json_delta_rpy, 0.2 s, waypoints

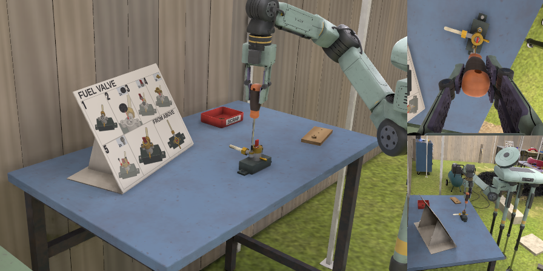R 554 270 239, 0 0 -100, -92 -40 0, 32. Base. Camera -384 1311 631, 70 -63 -35, -66 -75 3

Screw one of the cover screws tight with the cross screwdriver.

{"arm": {"position": {"x": -0.1, "y": -0.1, "z": 1.8}, "grip": 0.00}, "base": {"forward": -0.1, "left": 0.0, "turn_left": 0.0}}
